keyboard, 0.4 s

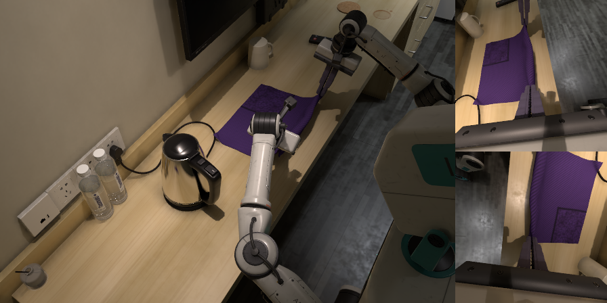R 258 901 1045, -21 98 8, -82 -22 53, 4. L 106 897 809, 21 83 51, 85 10 -51, 3. Camera 1739, -4 75 66, 100 5 0

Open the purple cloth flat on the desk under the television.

R> a12 r26 w9 i6 e1 j9 x4 L> a13 r26 w8 i8 q3 j7 x1
